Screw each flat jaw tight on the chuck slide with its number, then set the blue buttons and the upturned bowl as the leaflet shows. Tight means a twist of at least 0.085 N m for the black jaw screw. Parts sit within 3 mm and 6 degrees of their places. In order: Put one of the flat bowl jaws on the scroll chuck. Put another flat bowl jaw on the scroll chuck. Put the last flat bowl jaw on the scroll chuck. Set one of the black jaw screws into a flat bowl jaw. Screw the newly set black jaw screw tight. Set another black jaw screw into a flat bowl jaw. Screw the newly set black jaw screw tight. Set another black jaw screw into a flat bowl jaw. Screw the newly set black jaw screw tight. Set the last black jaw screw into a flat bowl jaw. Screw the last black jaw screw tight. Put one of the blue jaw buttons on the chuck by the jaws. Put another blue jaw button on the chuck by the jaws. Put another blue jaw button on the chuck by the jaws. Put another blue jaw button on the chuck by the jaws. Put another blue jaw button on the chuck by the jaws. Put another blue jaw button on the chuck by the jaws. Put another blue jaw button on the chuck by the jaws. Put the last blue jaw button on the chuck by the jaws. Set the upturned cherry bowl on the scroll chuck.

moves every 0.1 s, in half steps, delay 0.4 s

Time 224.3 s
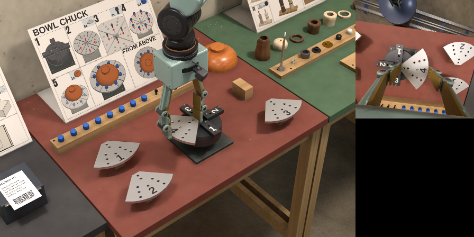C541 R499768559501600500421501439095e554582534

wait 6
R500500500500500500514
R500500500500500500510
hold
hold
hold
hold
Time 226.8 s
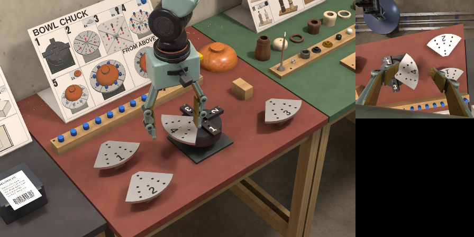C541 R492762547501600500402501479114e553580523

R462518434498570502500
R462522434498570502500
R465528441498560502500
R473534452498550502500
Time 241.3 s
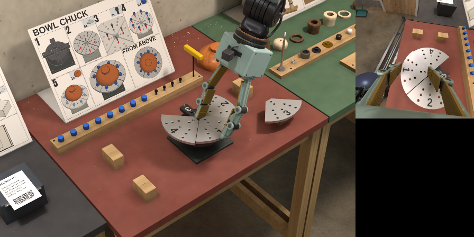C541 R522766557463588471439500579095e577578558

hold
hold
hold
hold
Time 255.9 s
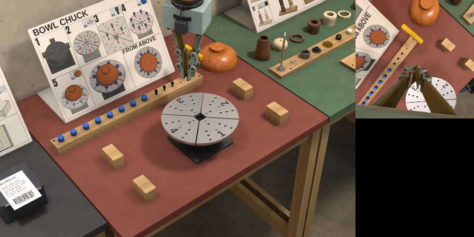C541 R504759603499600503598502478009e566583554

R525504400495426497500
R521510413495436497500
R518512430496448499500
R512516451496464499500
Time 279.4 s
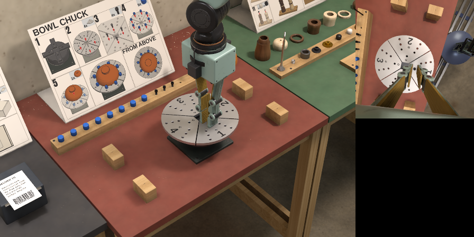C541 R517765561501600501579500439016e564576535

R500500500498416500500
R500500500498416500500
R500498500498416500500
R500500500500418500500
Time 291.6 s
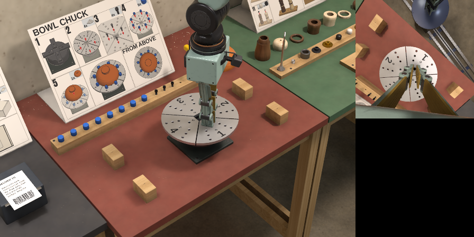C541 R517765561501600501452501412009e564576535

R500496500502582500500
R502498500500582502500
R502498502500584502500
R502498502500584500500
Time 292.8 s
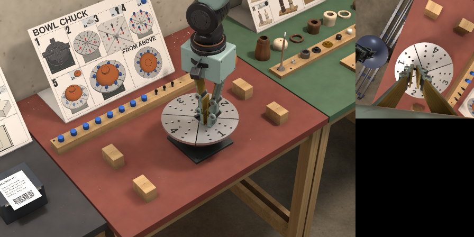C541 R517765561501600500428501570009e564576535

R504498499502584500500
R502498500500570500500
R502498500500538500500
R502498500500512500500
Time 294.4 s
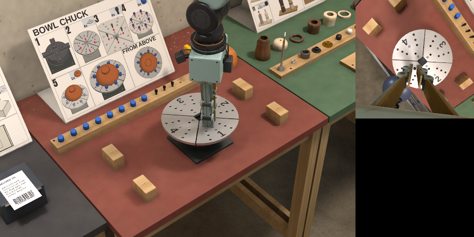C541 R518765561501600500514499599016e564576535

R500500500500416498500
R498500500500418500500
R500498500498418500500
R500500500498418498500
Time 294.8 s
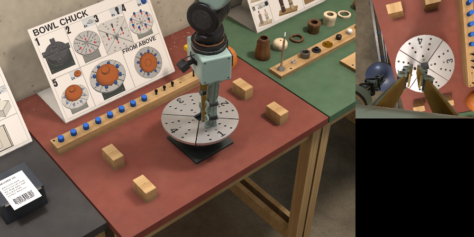C541 R518765561501600500456500590016e564576535

R500500500500416498500
R500500500500416500500
R500500500498416500500
R500500500498418500500
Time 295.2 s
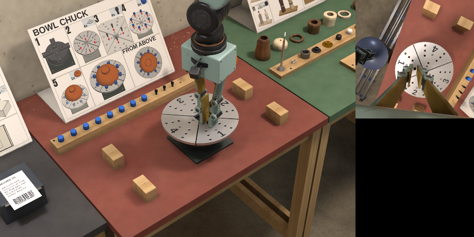C541 R518765561501600500412501548016e564576535

R500502500500418498500
R500500500500416500500
R500500500500416500500
R500500500500418498500
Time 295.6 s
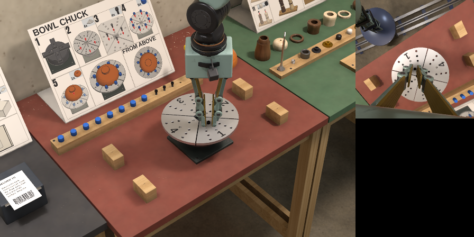C541 R517765561501600500401501488016e564576535

R500500498500418498500
R500500500498416498500
R502500502498416500500
R500500502498418500500
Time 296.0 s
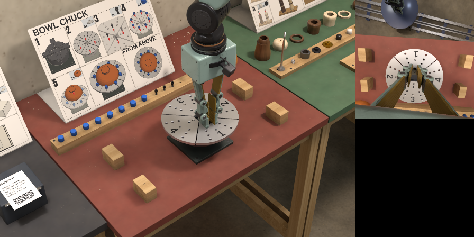C541 R517765561501600501426502433016e564576535

R500500500500418500500
R498500500500416500500
R500500500500416500500
R500500500500418498500
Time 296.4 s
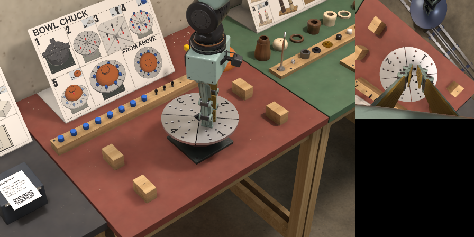C541 R517765561502600501478501402016e564576535

R500500500500418498500
R500500500498416498500
R500500500498416500500
R500500500498416500500
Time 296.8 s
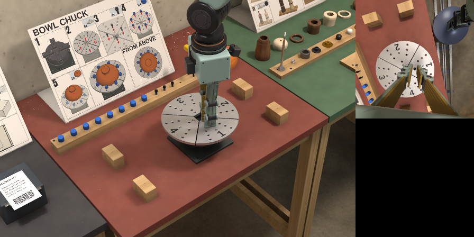C541 R517765561501600501538501408016e564576535

R500500500500418500500
R500500500500418500500
R500500498500418500500
R500500500500416500500
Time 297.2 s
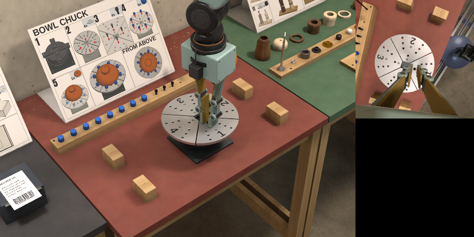C541 R517765561501600501585500447016e564576535

R500500500500416498500
R500500500498418498500
R500500500498418498500
R500500500498416500500
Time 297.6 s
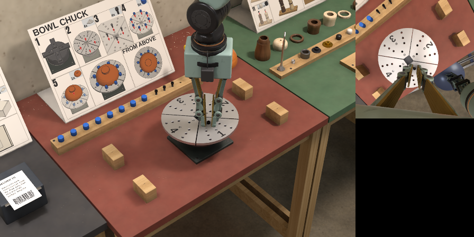C541 R517765560500600501600499505016e564576535

R500500500500436500492
R500500500500470500500
R500500500500514500500
R502500500500554500500
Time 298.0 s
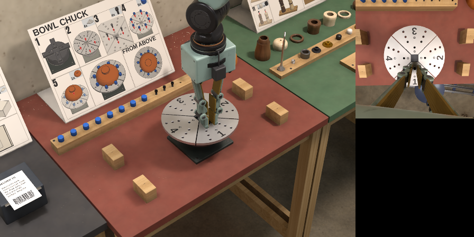C541 R518765560501600501579499562016e564576535

R500500500500576502500
R500500500502584502500
R500500500502584500500
R502500500500584500500
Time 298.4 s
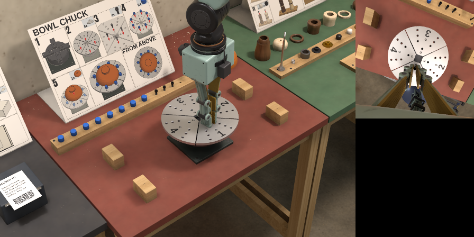C541 R518765560501600501571499570009e564576535

R502500502500582500500
R502500502500582500500
R502500500500584500500
R502500500500584500500
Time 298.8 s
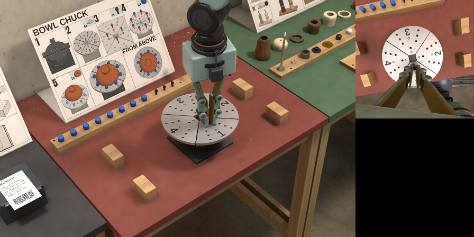C541 R517765560501600501599499517009e564576535

R502500500502582500500
R502500500502582500500
R502500500502582500500
R502500500500582500500
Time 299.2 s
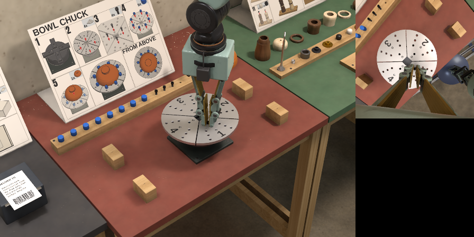C541 R517765561501600501590500457008e564576536

R502500500500582500500
R502500500500584502500
R502500500500584500500
R502500500500582500500
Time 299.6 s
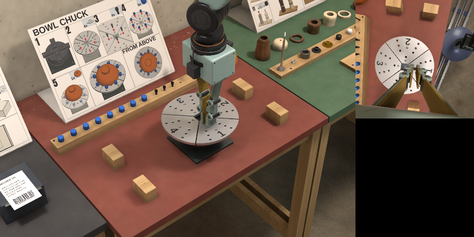C541 R517765561501600502550501413008e564576535

R500500500500582500500
R502500500502582500500
R500500500500582500500
R500500500500582500500
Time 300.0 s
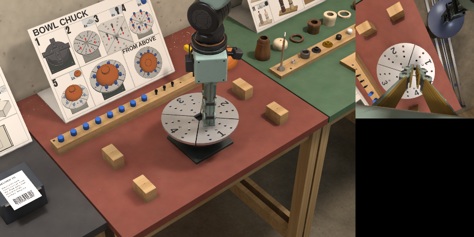C541 R517765561501600501491501400008e564576535

R500500500500582500500
R500500500502584500500
R502500500502584500500
R502500500500582502500
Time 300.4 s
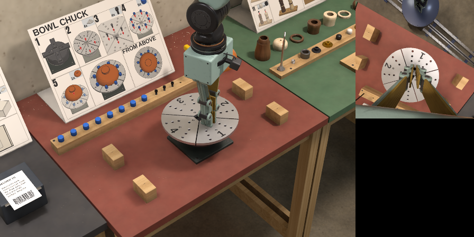C541 R517765561501600501435501424008e564576535

R502500500500582502500
R502500500500582500500
R502500500500582500500
R502500500500582500500
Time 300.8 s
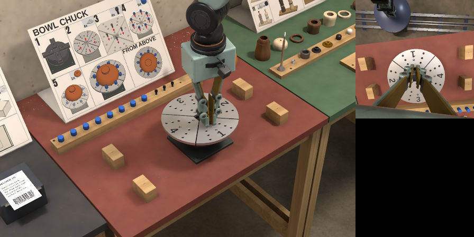C541 R517765561502600501403502475008e564576535

R502500500502584500500
R502500500500584500500
R502500500500582500500
R502500500500582500500
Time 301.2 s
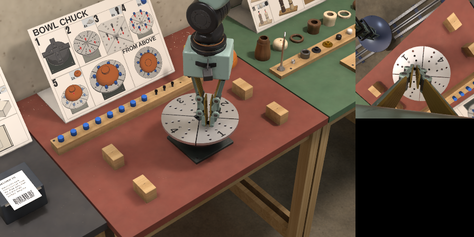C541 R517765561501600500406501534008e564576535

R502500500502582500500
R502500500500582500500
R502500500500582500500
R502500500500582500500
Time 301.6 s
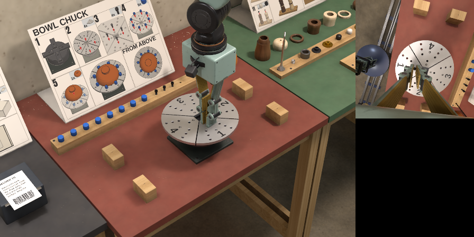C541 R518765561501600500443500582008e564576535

R502500500502560500500
R502500500500526500508
hold
hold
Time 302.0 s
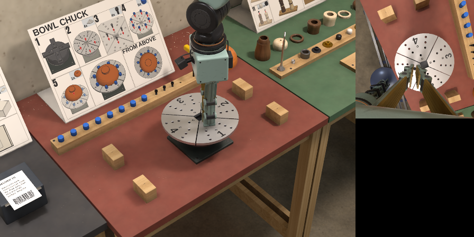C541 R518765561501600500500500600008e564576535

hold
hold
hold
hold
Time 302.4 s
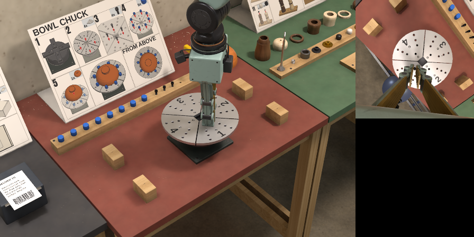C541 R518765561500600500520500598017e564576536

hold
R500502500
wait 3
R500500500500502500500
R500500500500498500500
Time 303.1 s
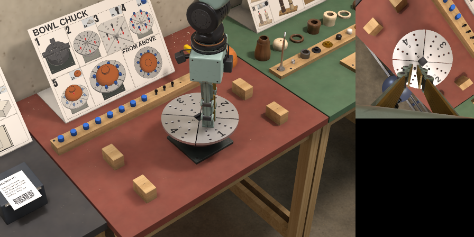C541 R518765561501600500519500598017e564576536

R500500500500470500500
R500500500500438500500
R500500500500420500500
R500500500500418500500
R500500500500418498500
R500500500500418498500
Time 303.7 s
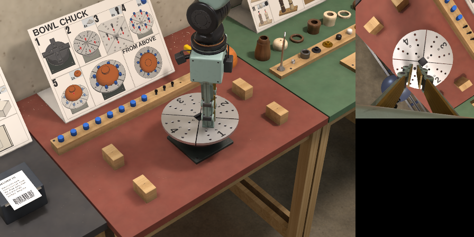C541 R518765561501600500505500600017e564576535

R500500500498418498500
R500500500498418500500
R500500500498418500500
R500500500500420500500
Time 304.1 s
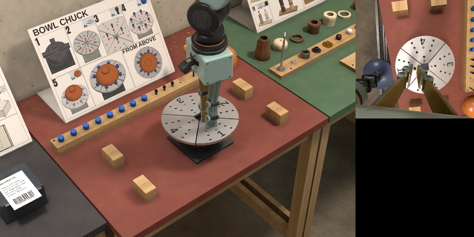C541 R518765561501600501448500585016e564576535

R500500500500418500500
R500500500500416498500
R500500500500416498500
R498500500498418498500
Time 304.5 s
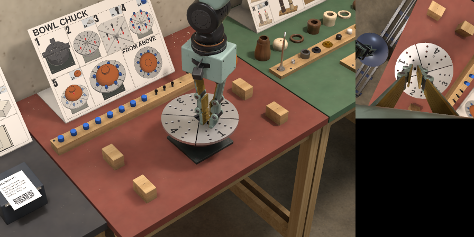C541 R518765561501600500408501540017e564576535

R500500500498418500500
R500500500500418500500
R500500500500418500500
R500500500500418500500
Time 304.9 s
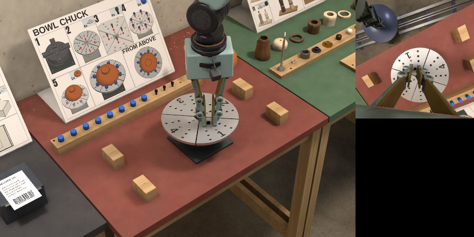C541 R517765561502600500402502480017e564576535

R500502502498420498500
R502500500500420498500
R500502500500418500500
R502500498500418500500
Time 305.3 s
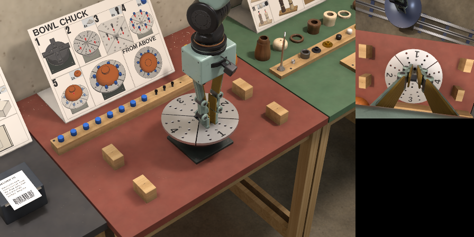C541 R517765561501600501431502428017e564576535

R500500500500418500500
R500500500500418498500
R500500500498418498500
R500500500498420498500
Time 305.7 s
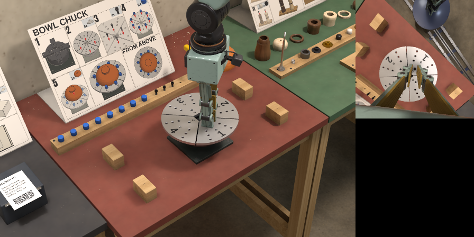C541 R517765561501600501484501401017e564576535

R500500500500418500500
R500500500500416500500
R500500500500416500500
R500500500498418500500
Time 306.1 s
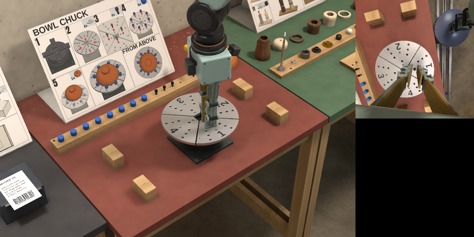C541 R517765561502600501543500410017e564576536

R500500498498418498500
R500502500500418498500
R500502500500418500500
R502502500500434500484
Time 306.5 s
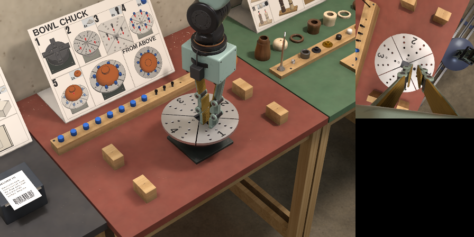C541 R517765561501600501587500451017e564576535

R500502502500466500500
hold
hold
R502500500
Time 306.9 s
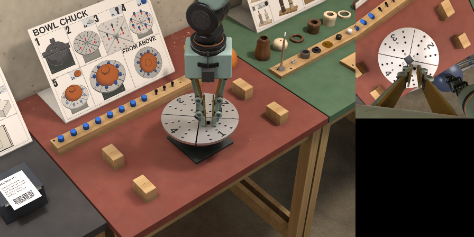C541 R517765560501600501600499509017e564576535

hold
hold
hold
R502500500500504500500
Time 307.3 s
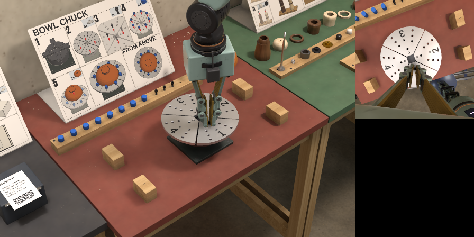C541 R517765560501600501598499518008e564576535

R502500500500532500500
R502500500500562500500
R502500500500580500500
R502500500500586500500
R502500500502586500500
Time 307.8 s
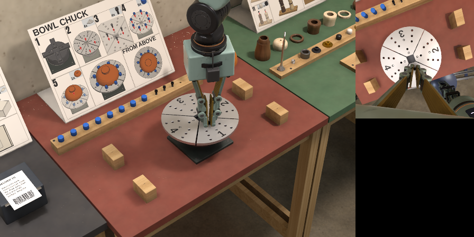C541 R517765560500600501600500509008e564576535

R502500500502586500500
R502500500500584500500
R502498500498584502500
R502500500500584500500
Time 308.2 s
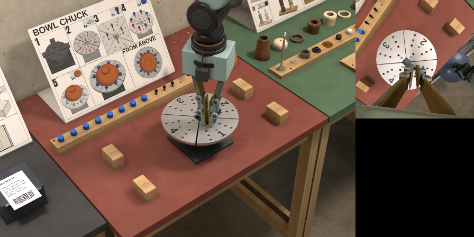C541 R517765561501600501587500451008e564576535

R502500500504584497500
R502500500502582498500
R502500500498584502500
R502500500499586504500
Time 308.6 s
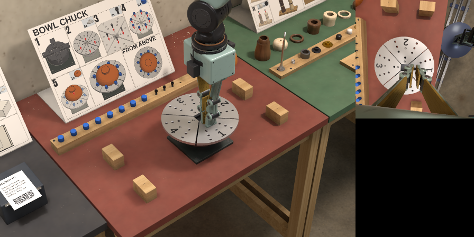C541 R517765561500600501544501410008e564576536

R502500500502586500500
R502500500502584498500
R500500500500582500500
R502500500498582502500
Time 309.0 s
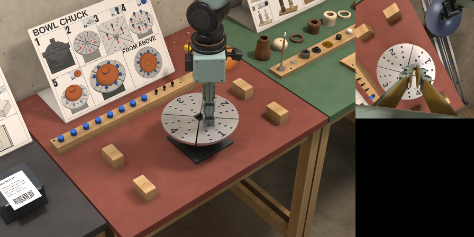C541 R517765561501600500484500401008e564576536

R502498500500584502500
R502500500502584500500
R502500500502584498500
R500500500498480500500
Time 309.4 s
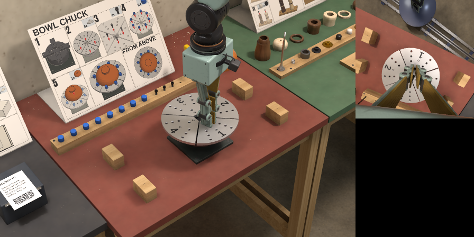C541 R517765561501600500431501428008e564576536

hold
hold
hold
hold
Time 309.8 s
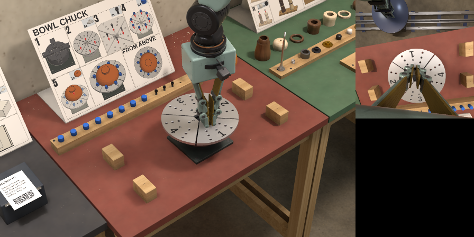C541 R517765561502600500408502462008e564576535

R500500500498498500514
R500500500498498502511
hold
hold
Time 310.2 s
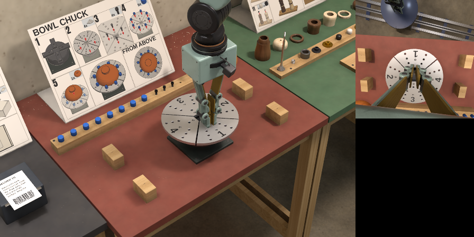C541 R517765561501600501417502445008e564576535

R500498500
R498486502500498500500
R495476509500494500500
R490478524500482500500
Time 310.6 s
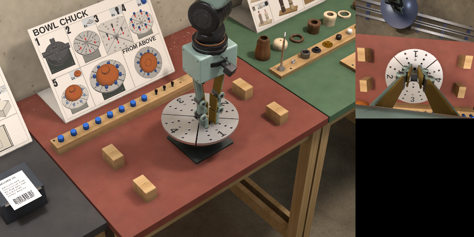C541 R517765561500600500417500444019e564576536

R481486544500468498500
R471490568500452498505
R464492584500442500500
R460498594500432500500
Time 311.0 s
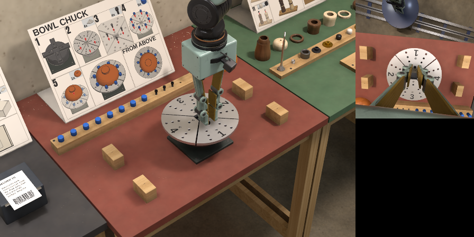C541 R516761563500600500421500439019e567574535

R457502601500428500497
R459506603502428502500
R461508600502428502500
R461516600503426504500
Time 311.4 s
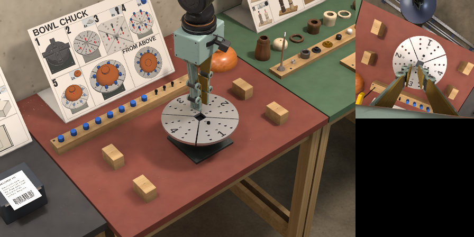C541 R509760580501600499452500412024e565578544

R459524601503426504500
R461530600505428503500
R460536596505430503500
R466544583505440503500
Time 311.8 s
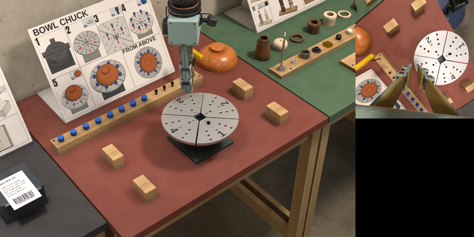C541 R500761600502600498504498400021e561588556

R477546563505454503500
R487542539505472503500
R491534520505488503500
R497522505505496503500
